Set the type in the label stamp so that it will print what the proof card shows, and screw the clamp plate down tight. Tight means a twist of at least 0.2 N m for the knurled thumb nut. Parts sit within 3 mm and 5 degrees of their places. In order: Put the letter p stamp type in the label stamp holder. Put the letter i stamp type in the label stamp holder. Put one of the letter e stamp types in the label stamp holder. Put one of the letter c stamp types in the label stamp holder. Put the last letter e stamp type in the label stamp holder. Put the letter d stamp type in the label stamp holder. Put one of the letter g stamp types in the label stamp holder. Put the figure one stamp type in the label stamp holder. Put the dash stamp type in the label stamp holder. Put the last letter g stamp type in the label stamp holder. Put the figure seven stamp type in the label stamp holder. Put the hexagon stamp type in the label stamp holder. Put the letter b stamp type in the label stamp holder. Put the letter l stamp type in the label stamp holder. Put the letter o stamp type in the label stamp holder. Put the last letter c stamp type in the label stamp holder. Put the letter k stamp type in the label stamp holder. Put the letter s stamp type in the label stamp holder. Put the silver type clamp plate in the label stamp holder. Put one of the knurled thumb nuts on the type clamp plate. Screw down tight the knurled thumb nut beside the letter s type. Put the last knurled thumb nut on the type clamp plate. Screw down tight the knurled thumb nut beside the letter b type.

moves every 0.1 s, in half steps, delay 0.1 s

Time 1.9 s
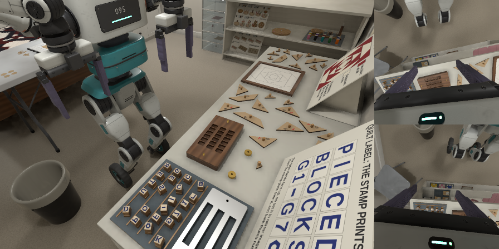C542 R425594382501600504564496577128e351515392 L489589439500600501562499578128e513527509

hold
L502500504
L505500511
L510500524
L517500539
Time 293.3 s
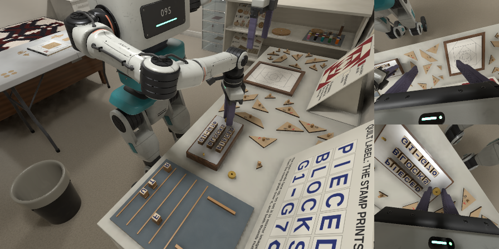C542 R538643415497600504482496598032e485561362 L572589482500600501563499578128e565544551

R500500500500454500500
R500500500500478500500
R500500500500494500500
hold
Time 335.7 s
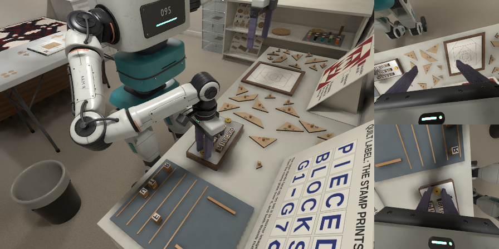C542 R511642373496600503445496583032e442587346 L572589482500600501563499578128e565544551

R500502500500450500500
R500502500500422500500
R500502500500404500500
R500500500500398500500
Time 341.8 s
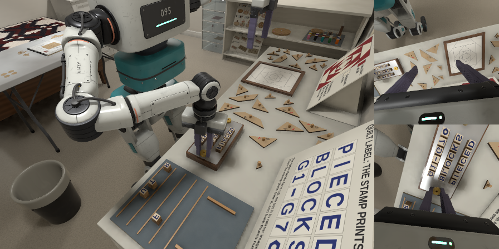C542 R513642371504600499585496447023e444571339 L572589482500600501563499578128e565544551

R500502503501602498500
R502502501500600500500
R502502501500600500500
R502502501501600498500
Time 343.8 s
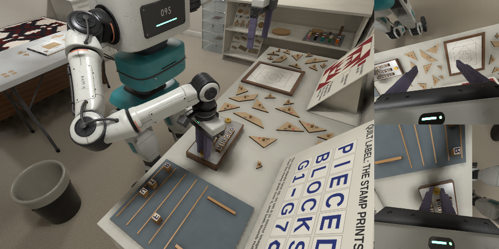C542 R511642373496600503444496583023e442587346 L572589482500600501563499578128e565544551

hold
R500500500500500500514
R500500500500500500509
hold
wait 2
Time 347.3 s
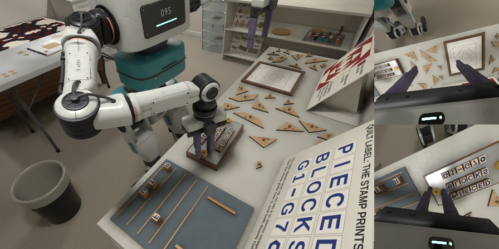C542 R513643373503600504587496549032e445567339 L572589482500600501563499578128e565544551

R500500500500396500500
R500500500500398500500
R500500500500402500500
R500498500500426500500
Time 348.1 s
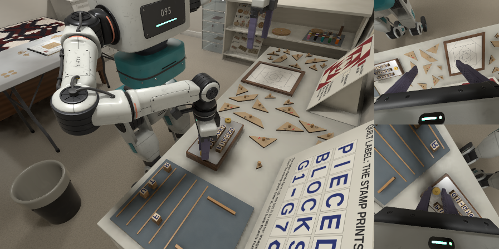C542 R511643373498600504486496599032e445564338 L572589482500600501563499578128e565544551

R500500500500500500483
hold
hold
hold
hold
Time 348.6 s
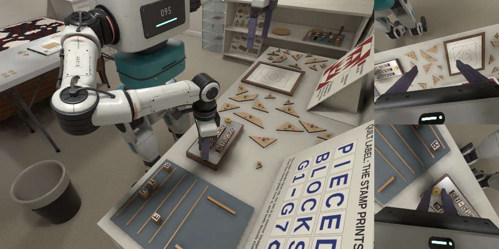C542 R511643373498600504485496599026e445564338 L572589482500600501563499578128e565544551

hold
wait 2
R499500502500522500500
R500500500500548500500
R500500500500572500500
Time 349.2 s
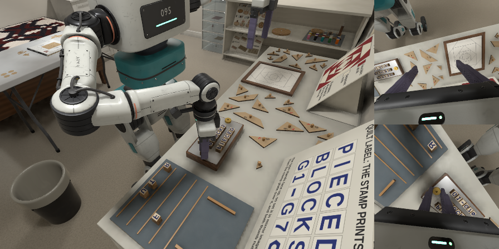C542 R511643373498600504498496600025e445564338 L572589481500600501563499578128e565544551

R500500500500590500500
R500500500500598500500
R500500500500600500500
R500500500500602500500e502504501
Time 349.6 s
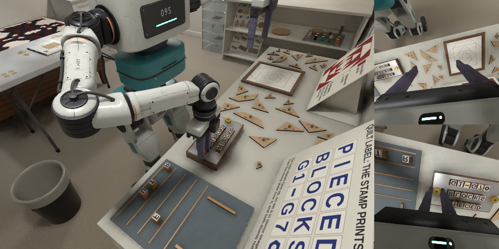C542 R512643373501600504562496578025e444566338 L572589482500600501563499578128e565544551

R502500501500602500500
R500500503500600500500
R500500503500600500500
R499500502502600501500
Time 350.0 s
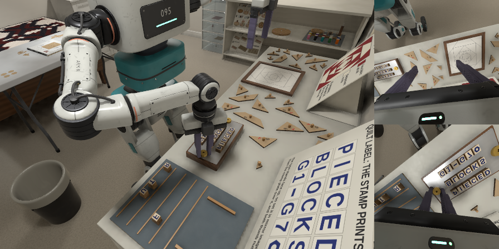C542 R513643372504600502599496512025e444568339 L572589481500600501563499578128e565544551

R499500502502600501500
R500500500500602500500
R502500501500602500500
R502500501500600500500
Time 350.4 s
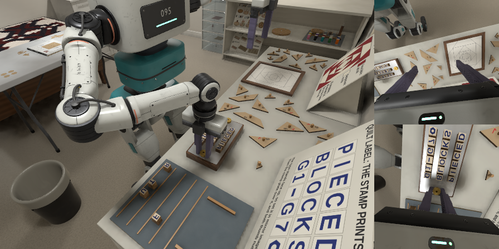C542 R513643371504600498572496431025e444572339 L572589482500600501563499578128e565544551

R502500501500600500500
R500500500500602500500
R500500500500602500500
R501500498500600500500
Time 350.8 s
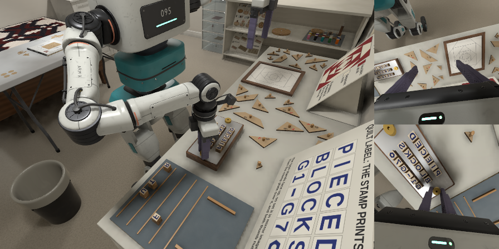C542 R512643370502600496513496401025e444574340 L572589482500600501563499578128e565544551

R501500498498600499500
R501500498498600499500
R501500498500602500500
R501500498500602500500
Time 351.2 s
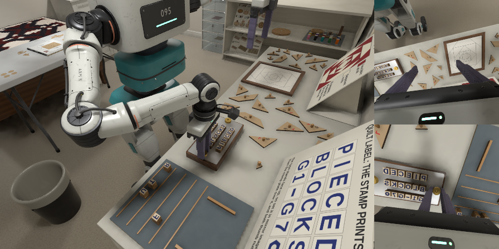C542 R511643370499600496440496420025e443577341 L572589482500600501563499578128e565544551

R501500498498600499500
R500500500498600499500e498510506
R500500500500602500500
R500500500500600500500
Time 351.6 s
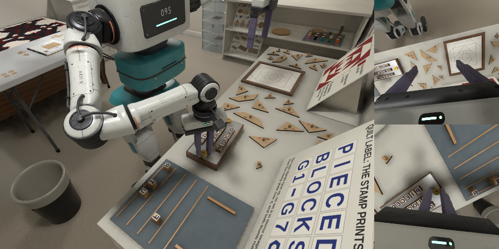C542 R510643371496600498401496486025e443581343 L572589482500600501563499578128e565544551

R500500500500600500500
R500500500500602500500
R500500500500598500500
R500500500500578500500
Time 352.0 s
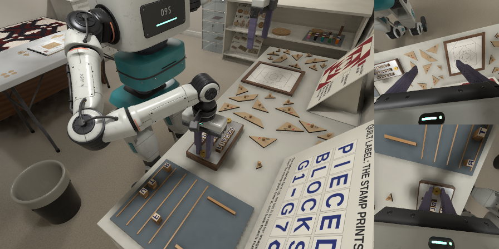C542 R510643372496600501420496559025e442585345 L572589482500600501563499578128e564544551

R500500500500556500500
R500500500500530500500
hold
hold
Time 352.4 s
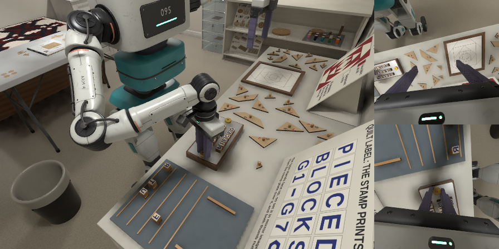C542 R511643373496600503445496584025e442587346 L572589482500600501563499578128e564544551

R500500500500500500514
R500500500500500500507
hold
hold
hold
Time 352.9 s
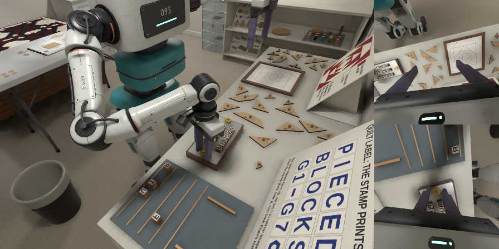C542 R511643373496600503445496584032e442587346 L572589482500600501563499578128e564544551

hold
R500500500500498500500
R500500500500484500500
R500500500500466500500
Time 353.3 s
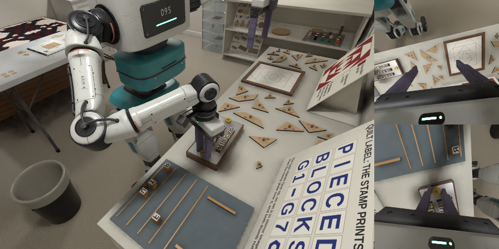C542 R511643373496600502443496582032e442587346 L572589482500600501563499578128e564544551

R500500500500436500500
R500500500500410500500
R500498500500398500500
R500498500500396500500
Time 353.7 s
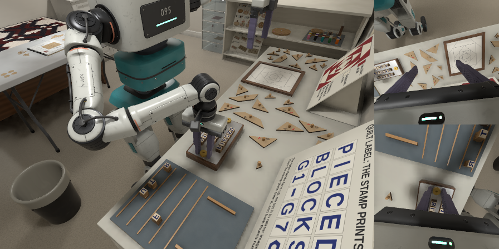C542 R510643372496600500409496540032e442585345 L572589482500600501563499578128e564544551

R500500500500396500500
R500500500500396500500
R500500500500396500500
R500502500500396500500
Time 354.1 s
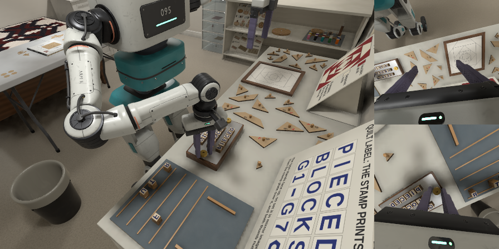C542 R510643371497600497408496462032e443580343 L572589482500600501563499578128e564544551

R500500500500396500500
R500500500500396500500
R500500500501396498500
R500500500500396500500
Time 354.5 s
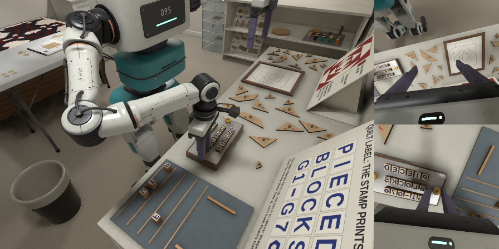C542 R511643370500600495464496407032e443577341 L572589482500600501563499578128e564544551

R500500500500396500500
R500500503502396501500
R500500500500396500500
R500500500500396500500
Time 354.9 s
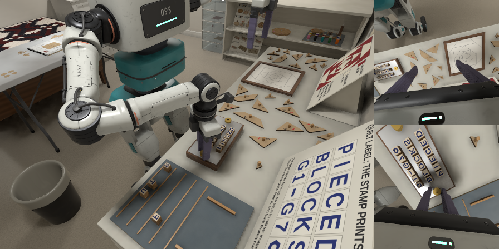C542 R513643370503600497542496409032e444574340 L572589482500600501563499578128e564544551

R500500500500396500500
R500500500500396500500
R500500500500396500500e503480495
R500498500500396500500
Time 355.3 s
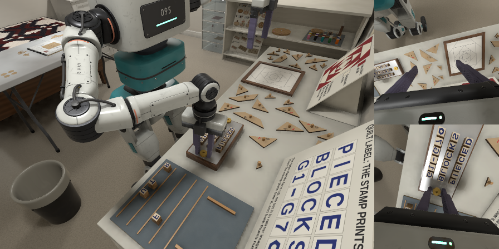C542 R513643371505600501597495477032e444569339 L572589482500600501563499578128e564544551

R500500500500396500500
R500500500500400500500
R500500500500424500500
R500500500500454500500
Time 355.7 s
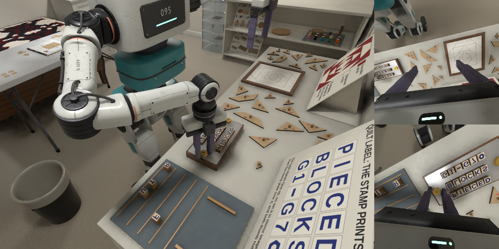C542 R513643372504600503591495542032e444567339 L572589482500600501563499578128e564544551

R500500500499478502500
hold
hold
R500500500500502500478
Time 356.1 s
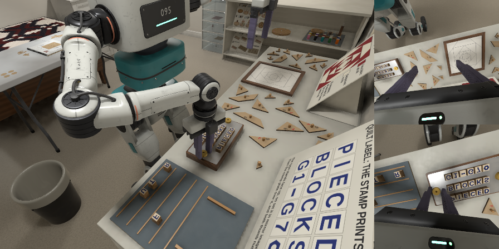C542 R513643373502600503583496555032e445567339 L572589482500600501563499578128e565544551

hold
hold
hold
hold
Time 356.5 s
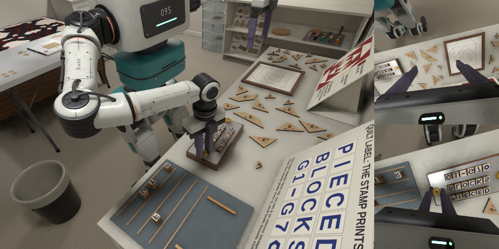C542 R513643373502600503584496554025e445567339 L572589482500600501563499578128e565544551

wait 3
R500500500501518498500
R500500500501538498500
R500500500500560500500
R500500500500576500500
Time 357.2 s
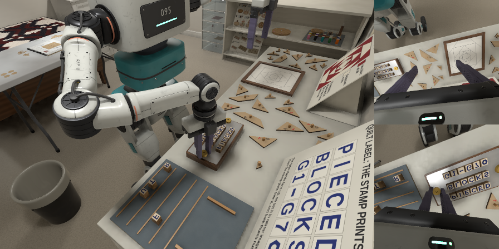C542 R513643372503600503591496542025e444567339 L572589482500600501563499578128e565544551

R500500500500582500500
R500500500500584500500
R500500500500584500500
R500500500500584500500
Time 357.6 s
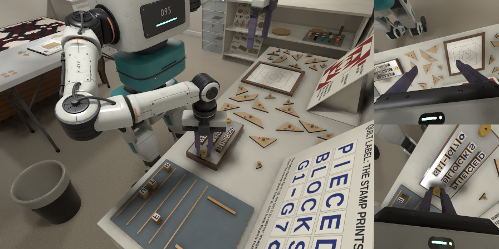C542 R513643371504600501598496482025e444569339 L572589482500600501563499578128e565544551

R500500500500586500500
R500500500500586500500
R500500500501584498500
R500500500501584498500e497504500
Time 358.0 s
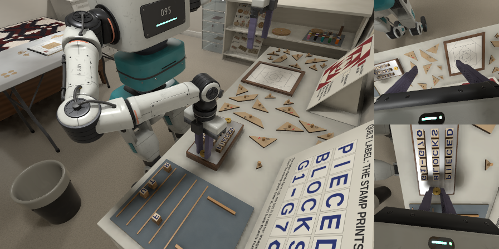C542 R513643370504600498566496425025e444572340 L572589482500600501563499578128e565544551

R500500500500584500500
R500500500500584500500
R500500500500586500500
R500500500500584500500
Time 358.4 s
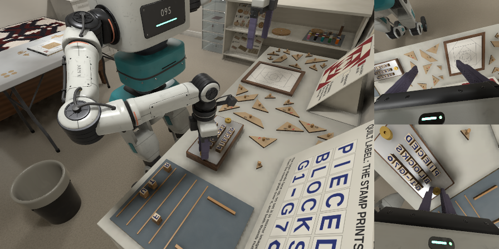C542 R512643370502600496508496400024e443574340 L572589482500600501563499578128e565544551

R500500500500584500500
R500500500500586500500
R500500500500586500500
R500500500500586500500
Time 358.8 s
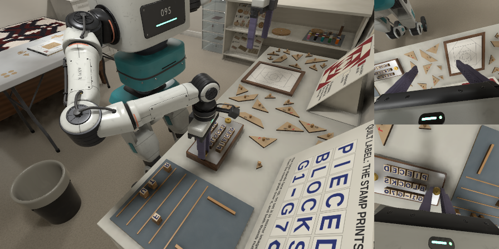C542 R511643370500600495446496416023e443577341 L572589482500600501563499578128e565544551

R500500500500586500500
R500500500500586500500
R500500500500586500500
R500500500500582500500
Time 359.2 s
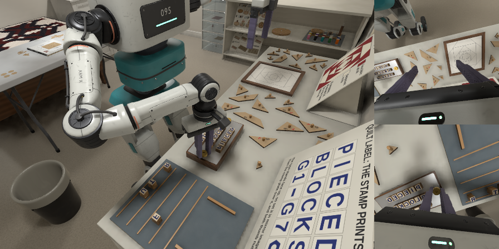C542 R510643371497600497406496466023e443580342 L572589482500600501563499578128e565544551

R500500500500568500500
R500500500500550500500
R500500500500528500500
hold
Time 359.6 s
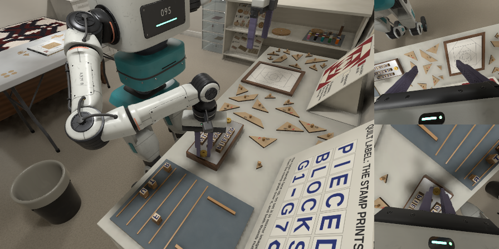C542 R510643371496600499401496516024e442583344 L572589482500600501563499578128e565544551

hold
R500500500500502500515
R500500500500502500510
hold
hold
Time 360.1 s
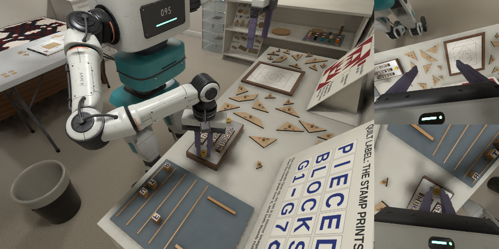C542 R510643372496600499402496520024e442583344 L572589482500600501563499578128e565544551

hold
hold
hold
hold
R502490501
